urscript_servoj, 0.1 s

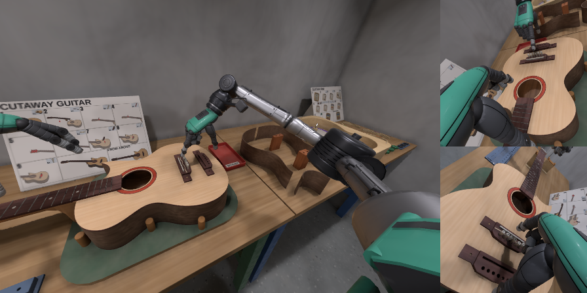R joints 88 48 -64 82 111 -87 -55, 535 -181 1024, 0 0 -100, 0 100 0, 71, tips 15 -12 123, 15 106 124, 6 44 75, -10 40 66, -21 39 59. L joints 66 51 -28 105 100 -83 -9, 483 154 1102, -6 -27 -96, -53 82 -20, 96, tips 15 12 123, 21 -106 124, 4 -106 125, -13 -107 122, -28 -104 102. Torso joints 232. Base. Camera 145 -42 1304, 74 -41 -54, -45 -89 6
servoj([1.5380, 0.8349, -1.1112, 1.4228, 1.9429, -1.5209, -0.9590]) # right
rq_move(65) # right
set_thumb([0.015, -0.012, 0.123]) # right
set_index([0.015, 0.106, 0.124]) # right
set_middle([0.006, 0.044, 0.075]) # right
set_ring([-0.010, 0.040, 0.066]) # right
set_little([-0.021, 0.039, 0.059]) # right
servoj([1.1465, 0.8966, -0.4907, 1.8335, 1.7469, -1.4519, -0.1623]) # left
rq_move(0) # left
set_thumb([0.015, 0.012, 0.123]) # left
set_index([0.021, -0.106, 0.124]) # left
set_middle([0.004, -0.106, 0.125]) # left
set_ring([-0.013, -0.107, 0.122]) # left
set_little([-0.028, -0.104, 0.102]) # left
set_torso([0.232])
set_base([0.000, 0.000, 0.0000])

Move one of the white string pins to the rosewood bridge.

servoj([1.5370, 0.8349, -1.1113, 1.4283, 1.9422, -1.5182, -0.9545]) # right
rq_move(71) # right
set_thumb([0.015, -0.007, 0.124]) # right
set_index([0.015, 0.104, 0.124]) # right
set_middle([0.006, 0.043, 0.075]) # right
set_base([0.000, 0.000, -0.0003])
